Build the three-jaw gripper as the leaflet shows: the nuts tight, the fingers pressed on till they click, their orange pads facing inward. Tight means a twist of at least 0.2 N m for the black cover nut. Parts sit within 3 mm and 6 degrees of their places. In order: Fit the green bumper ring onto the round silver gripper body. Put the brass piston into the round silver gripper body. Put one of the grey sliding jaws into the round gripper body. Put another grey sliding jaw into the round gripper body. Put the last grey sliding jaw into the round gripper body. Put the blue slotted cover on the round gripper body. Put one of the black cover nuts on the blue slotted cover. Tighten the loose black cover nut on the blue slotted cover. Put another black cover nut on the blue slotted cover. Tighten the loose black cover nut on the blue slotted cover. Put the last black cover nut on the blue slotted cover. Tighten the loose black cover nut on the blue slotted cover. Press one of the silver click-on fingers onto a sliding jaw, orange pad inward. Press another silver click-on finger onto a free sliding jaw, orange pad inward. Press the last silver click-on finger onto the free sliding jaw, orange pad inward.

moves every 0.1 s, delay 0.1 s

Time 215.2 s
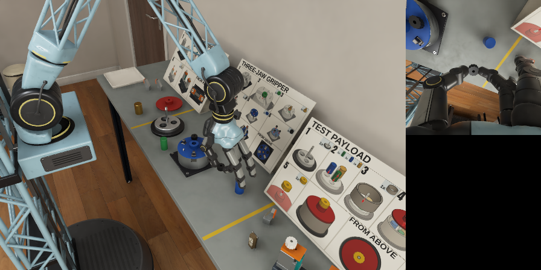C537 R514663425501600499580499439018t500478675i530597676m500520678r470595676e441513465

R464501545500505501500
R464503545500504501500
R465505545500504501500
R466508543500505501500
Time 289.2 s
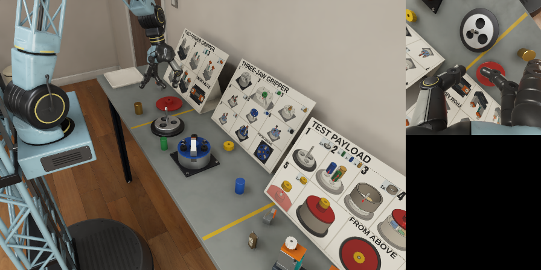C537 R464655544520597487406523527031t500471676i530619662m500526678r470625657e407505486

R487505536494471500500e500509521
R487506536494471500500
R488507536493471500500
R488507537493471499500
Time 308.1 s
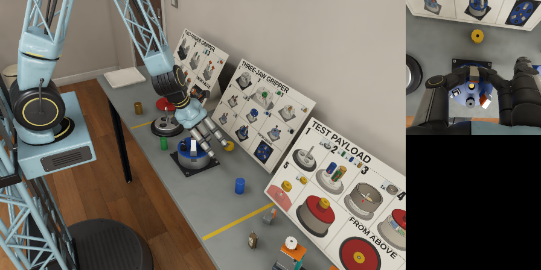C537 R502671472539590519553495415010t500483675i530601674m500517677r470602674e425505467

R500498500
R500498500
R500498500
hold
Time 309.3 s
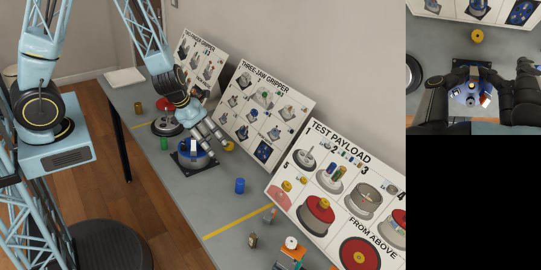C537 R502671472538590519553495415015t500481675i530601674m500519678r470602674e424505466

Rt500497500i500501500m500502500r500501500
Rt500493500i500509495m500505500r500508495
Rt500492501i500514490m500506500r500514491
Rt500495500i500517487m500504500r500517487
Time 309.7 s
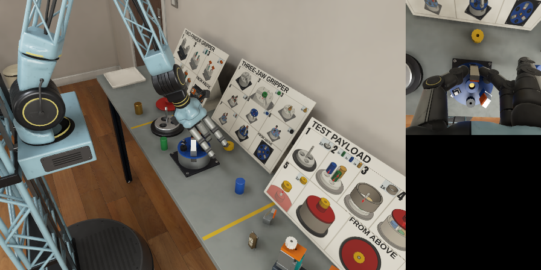C537 R502671472538590519553495415023t500477675i530606672m500523678r470605672e424505466

Rt500498500m500501500r500515489
Rt500499500i500510492r500508494
Ri500507495r500505496
Ri500505496r500505495
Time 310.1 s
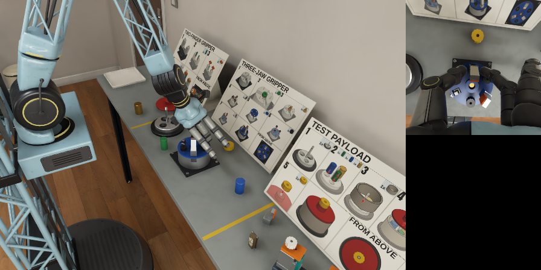C537 R502671472538590519553495415028t500473675i530615665m500525678r470619662e424505466

Ri500505496r500505495
R500498500i500506494r500505496
R500489500r500503497
R501479500t500499500i500504496m500501500r500505496
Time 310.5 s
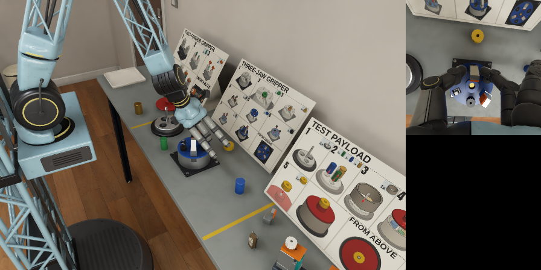C537 R502671472538590519553495415028t500473675i530621660m500525678r470620661e424505466

R502473498i500503497
R503473498500500499500i500503497
R506474495500503499500
R515474486501511498500i500503497
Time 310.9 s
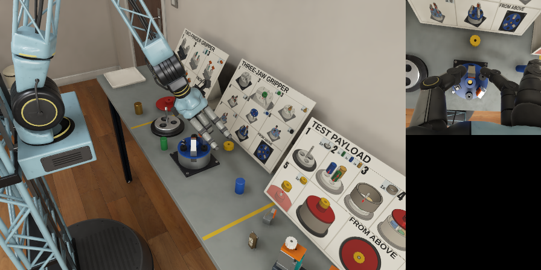C537 R503660471539590519553495415030t500472676i530619662m500526678r470625657e415501459

R526475475501520497500i500503497
R534483467501526495500i500503497
R537493463500527494500
R535501461499526494500
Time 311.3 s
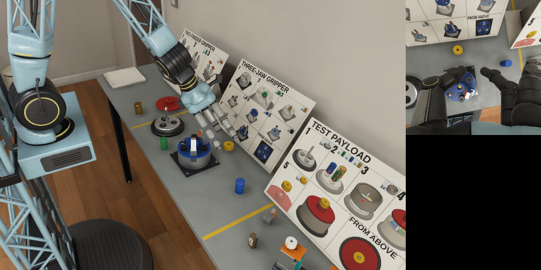C537 R514651460547588508526495404030t500472676i530616664m500526678r470625657e409499459

R532504462498523495500
R525505468497520495500i500506495e523507498
R520505474497515496500e521506490
R517504476498513496500e518505490
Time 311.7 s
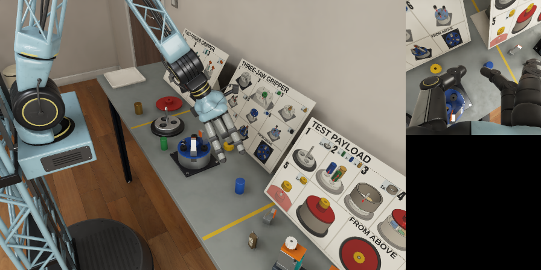C537 R526653446553584491495492400030t500472676i530617664m500526678r470625657e419502461

R515505477498512497500i500505496e518506496
R518507474497513496500i500505496e523509499
R523511463496517496500i500505496e531514502
R527515456496519495500i500504496e538520504
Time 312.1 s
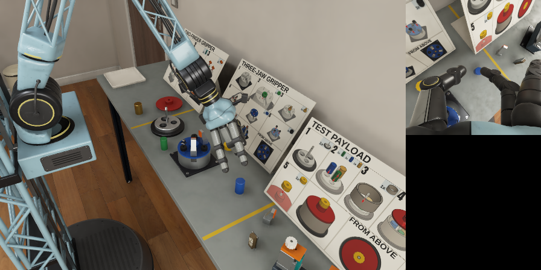C537 R533655437554582480480490403030t500472676i530621661m500526678r470625657e427505459

R527518453495520495500e541523506
R525519453494519495500
R523521453494518495500
R520524454494517495500
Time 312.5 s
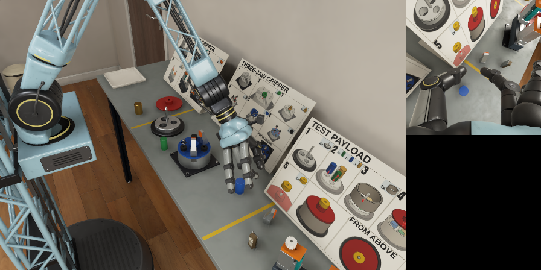C537 R545663415550576459451486414030t500472676i530624657m500526678r470625657e444514461

R517526456494516496500
R513525464495512497500
R508522474
R503515485498502499500
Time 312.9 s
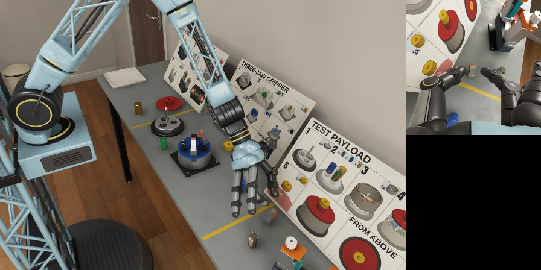C537 R551673398544570444434483427030t500472676i530624657m500526678r470625657e460527462

R500507494
hold
R499500500
hold
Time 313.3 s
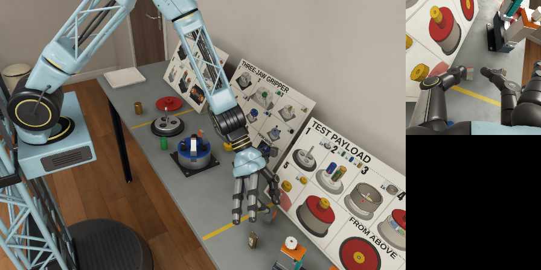C537 R552676396544570443434483427030t500472676i530624657m500526678r470625657e464531462

hold
hold
R500509500500501500500
R500519501500502500500
R500525502500503500500
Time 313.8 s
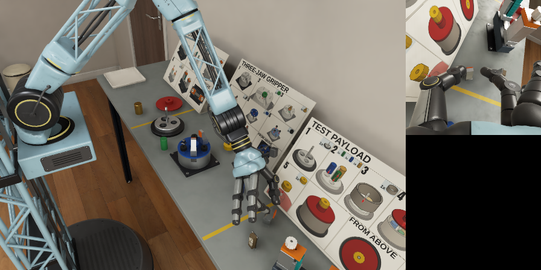C537 R552677395544570443433483428030t500472676i530625657m500526678r470625657e465531462

R501523502500503500500
R500518501
R500514500
hold
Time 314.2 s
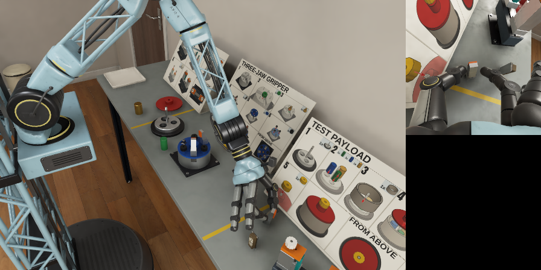C537 R552686396541570441431482430030t500472676i530625657m500526678r470625657e471538463

R500502500
hold
Rt500501500m500499500
R499500499t500504500m500496500
hold
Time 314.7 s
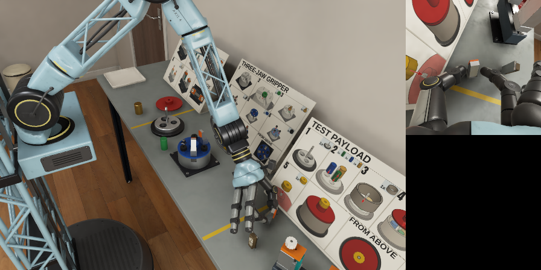C537 R552688396542570441431482430030t500472676i530625657m500526678r470625657e472539463

Rt500504500m500496500
Rt500504500m500496500
Rt500504500m500496500
Rt500504500m500496500
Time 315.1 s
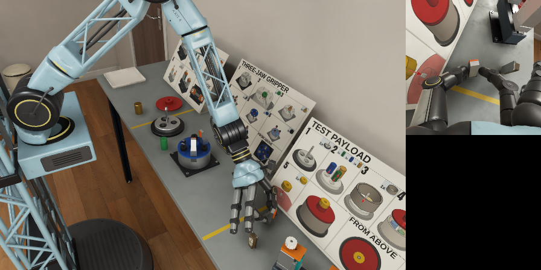C537 R552688396542570441431483430021t500476675i530625657m500521678r470625657e472539463

Rt500504500m500496500
Rt500504499i500499501m500493498r500499501
Rt500515494i500495505m500476489r500495504
Rt500525487i500493506m500462478r500493506
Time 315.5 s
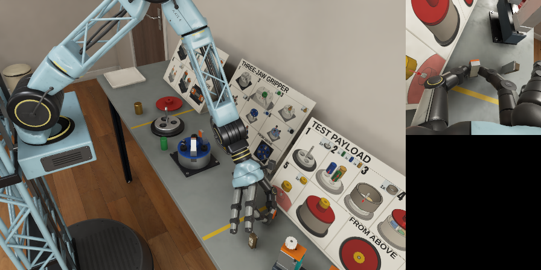C537 R552688396542570441431483430016t500479676i530624657m500518678r470625657e472539463

Rt500529485i500493506m500459475r500493506
Rt500530485i500492506m500460477r500492506
R500498500i500492506r500492506
R500490500i500492506r500492506
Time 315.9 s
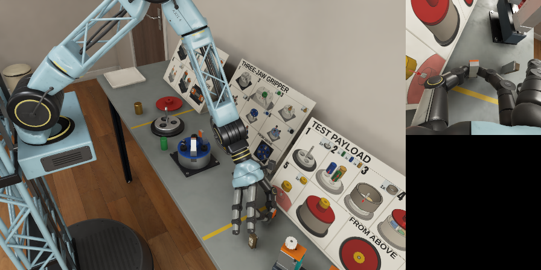C537 R552688396542570442431482430011t500481675i530617664m500515676r470617664e472539463

R500482500i500492505r500492505
R500478500i500493505r500492505
R500481501
R500488500i500496502r500494503
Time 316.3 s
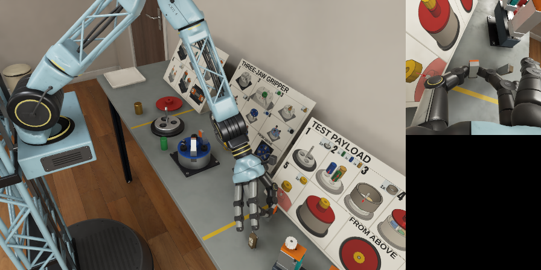C537 R552682396542570442431483430011t500481675i530607671m500515676r470606671e469535463

R500495500i500502499r500495503
Ri500502498r500495502
Ri500499500r500496502
hold
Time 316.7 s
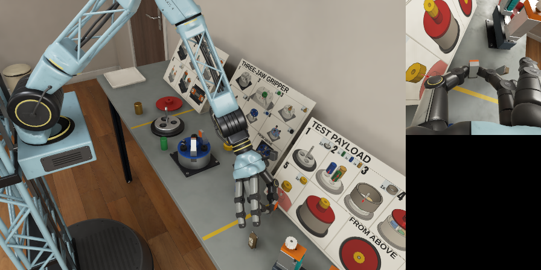C537 R552679396542570442431483430011t500481675i530606671m500515676r470600674e467533463

Ri500495503r500496501
Ri500495503r500497501
hold
R497495502
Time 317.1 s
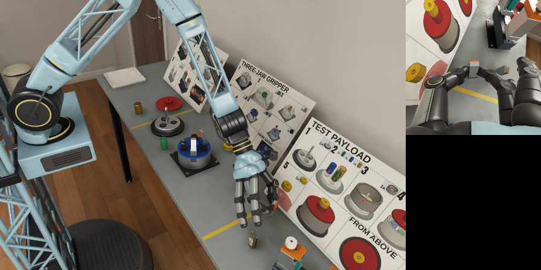C537 R552679396542570442431483430011t500481675i530600674m500515676r470595676e467533463

R493486506
R485476515
R477471525501499499500
R471471534
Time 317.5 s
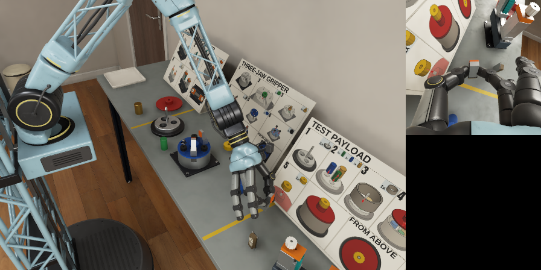C537 R548673400542570442431483430011t500481675i530599675m500515676r470595676e462529464

R468473539500498500500
R467477542500498500500
R466480543501498500500
R466481543501499500500
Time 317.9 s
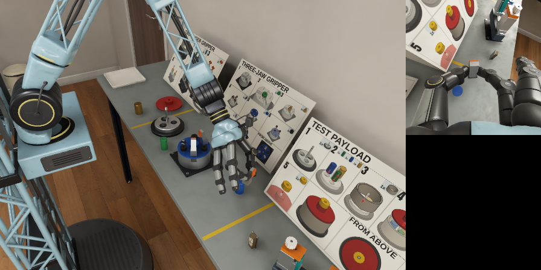C537 R534662416545570444433485427011t500481675i530599675m500515676r470595676e446517467

R466482543501499500500
R466483544500499499500
R465484543500498499500
R465485544501498500500t500529485i500500499m500461478
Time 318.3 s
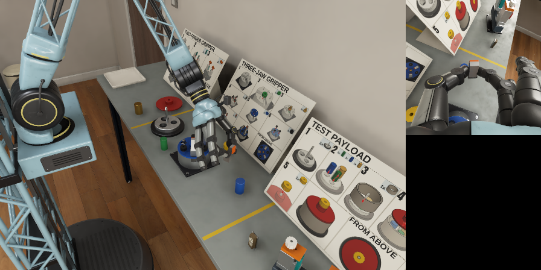C537 R520655434547569446434486426011t500481675i530599675m500515676r470595676e430508468

R465485544501498500500
R464487544501498500500i500499500
R463489543501498499500i500496501
R463493543501498499500
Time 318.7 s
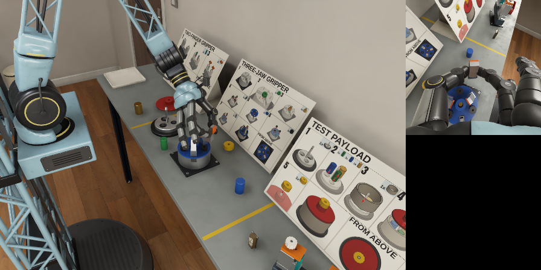C537 R507650449549570448437488424011t500481675i530598675m500515676r470595676e416502467

R462500542501498499500
R465512538501498500500
R471527529501498500500
R480535520
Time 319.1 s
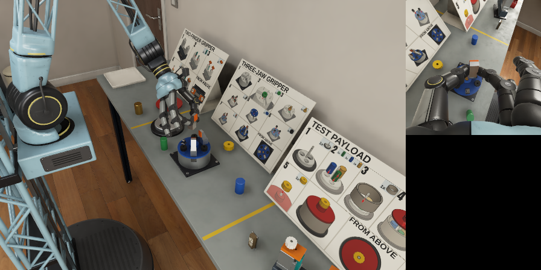C537 R490651468552570451439490421011t500481675i530594676m500515676r470595676e408500469

R489532511
R494521505
hold
R499502500
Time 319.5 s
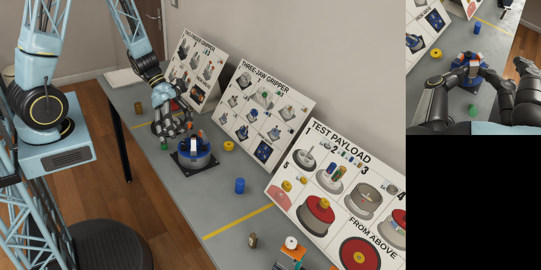C537 R486662472553570451440490421011t500481675i530594676m500515676r470595676e415506480

hold
hold
hold
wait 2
R498505502e501503508
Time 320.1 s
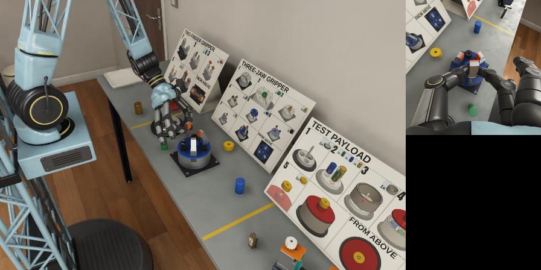C537 R486662472552570452440490421011t500481675i530594676m500515676r470595676e416506480

R496511504500500501500
R495513505
R496512503
R497510501
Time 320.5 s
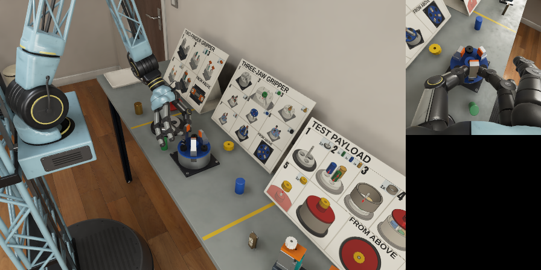C537 R484666473552570451440490421011t500481675i530594676m500515676r470595676e417508484

R499509500
R500505500
R500502500501500501500t500530484m500462479
hold
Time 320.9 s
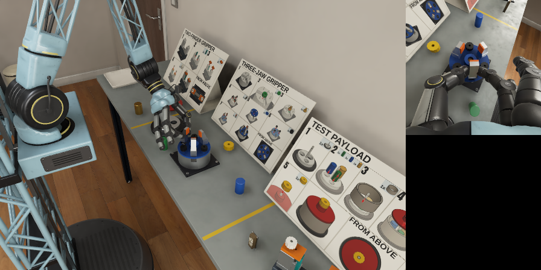C537 R484669473552570451440490421011t500481675i530594676m500515676r470595676e420510488

hold
R501501500
R501503499
R501505499
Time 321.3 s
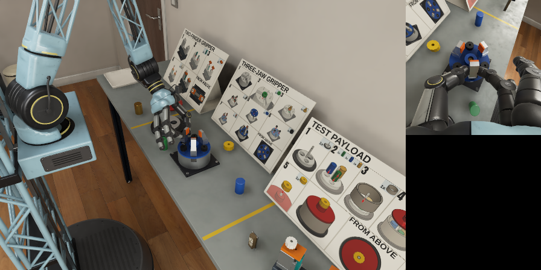C537 R484670473551571452440490421011t500481675i530594676m500515676r470595676e420510487

R501506500
R500505500
R500505500
R501503499
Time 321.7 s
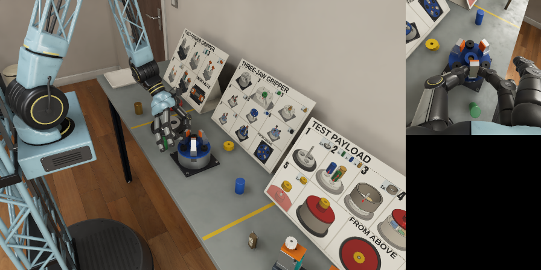C537 R484672473551571452440490421011t500481675i530594676m500516676r470595676e422511489

hold
hold
R501499500
R501497500
R501497499
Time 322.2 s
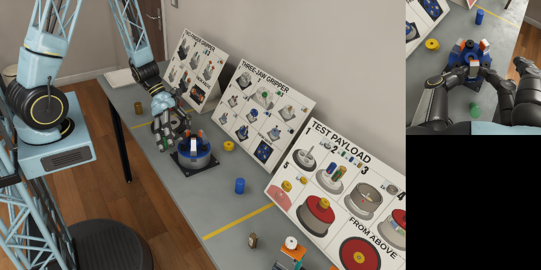C537 R484672473551571452440490421011t500481675i530594676m500516676r470595676e422511489

R500497500
hold
hold
hold
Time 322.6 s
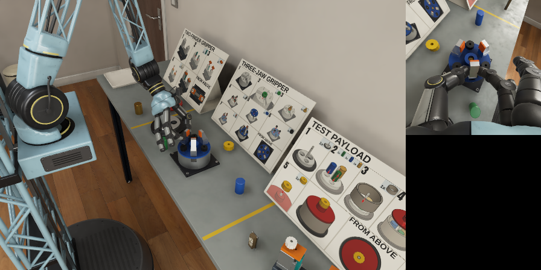C537 R484671473551571452440490421011t500481674i530594676m500516676r470595676e421511489

hold
R500499500
hold
R500499500
hold
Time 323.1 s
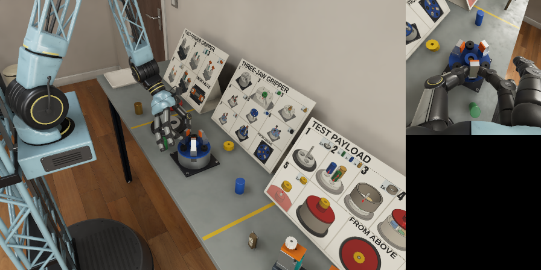C537 R484671473551571452440490421011t500481674i530594676m500516676r470595676e421511488

hold
R500502500
R500504500
R500506500
R500506500
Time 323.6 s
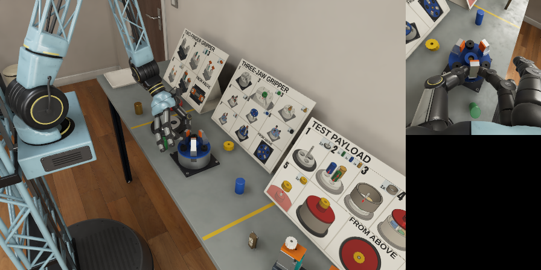C537 R484672473551571452440490421011t500481674i530594676m500516676r470595676e422511489

hold
R500504500500499500500
hold
hold
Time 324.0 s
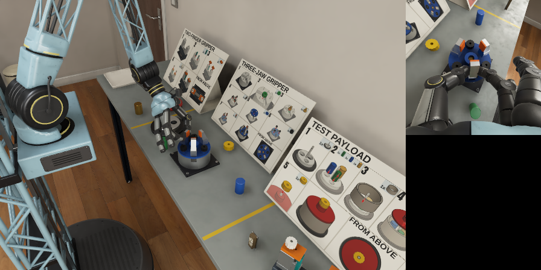C537 R484672473552571452440490421011t500482674i530594676m500516676r470595676e422512490

R500500500
R500496500
R500496500
hold
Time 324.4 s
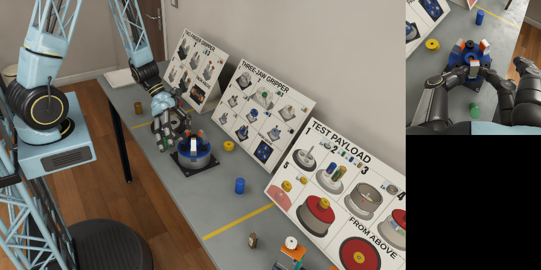C537 R484672473552571452440490420011t500482674i530594676m500516676r470595676e422511489

hold
hold
hold
R500499500
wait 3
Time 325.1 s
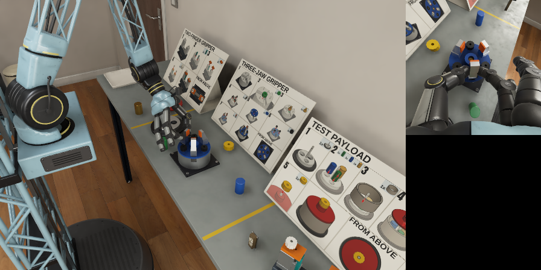C537 R484671473552571452440490420011t500482674i530594676m500516676r470595676e421511488

R500501500
R500503500
R500505500
R500506500
R500506500
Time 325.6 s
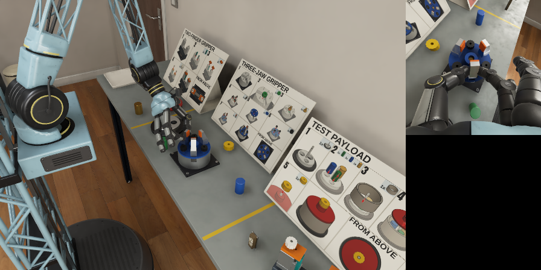C537 R484672473552571452440490420011t500482674i530594676m500516676r470595676e422511489

R500507500
hold
Rt500527487m500458476
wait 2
R500504500
R500502500
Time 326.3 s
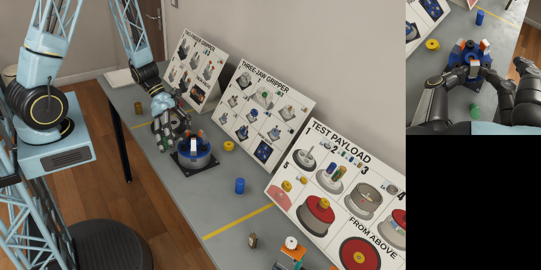C537 R484672473552570452440490420011t500482674i530594676m500516676r470595676e422512490

R500500500
R500499500t500521491m500468484
R500499500t500507497m500488496
Rt500500499m500500501
